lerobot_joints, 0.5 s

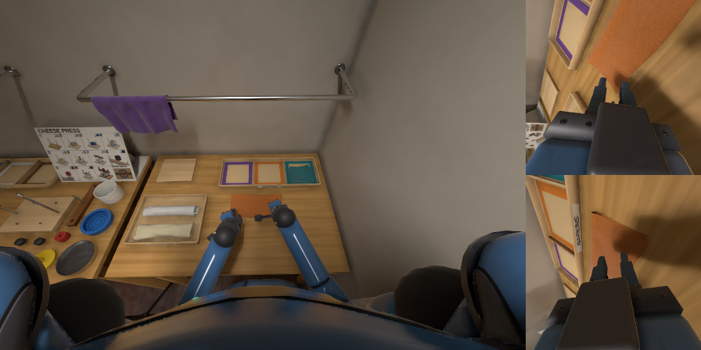R joints -26 -9 111 -10 -67 95, 474 -64 60, 57 10 -81, -75 -34 -57, 27. L joints -24 -20 116 -19 -57 -41, 447 121 61, 69 0 -73, -68 -36 -64, 27. Torso joints 715. Base. Camera 103 -2 832, 59 -2 -80, -3 -100 0
{"right_j1.pos": -25.8, "right_j2.pos": -9.3, "right_j3.pos": 110.7, "right_j4.pos": -9.9, "right_j5.pos": -67.2, "right_j6.pos": 94.9, "right_grip.pos": 28, "left_j1.pos": -23.7, "left_j2.pos": -19.5, "left_j3.pos": 115.9, "left_j4.pos": -18.9, "left_j5.pos": -56.9, "left_j6.pos": -40.5, "left_grip.pos": 28, "t1.pos": 715.3, "forward.pos": 0.0, "left.pos": 0.0, "turn_left.pos": 0.0}

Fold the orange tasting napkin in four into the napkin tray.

{"right_j1.pos": -23.0, "right_j2.pos": 3.2, "right_j3.pos": 101.7, "right_j4.pos": -1.6, "right_j5.pos": -78.9, "right_j6.pos": 72.0, "right_grip.pos": 36, "left_j1.pos": -28.6, "left_j2.pos": -17.5, "left_j3.pos": 116.5, "left_j4.pos": -21.0, "left_j5.pos": -62.4, "left_j6.pos": -18.3, "left_grip.pos": 36, "t1.pos": 715.3, "forward.pos": 0.0, "left.pos": 0.0, "turn_left.pos": 0.0}
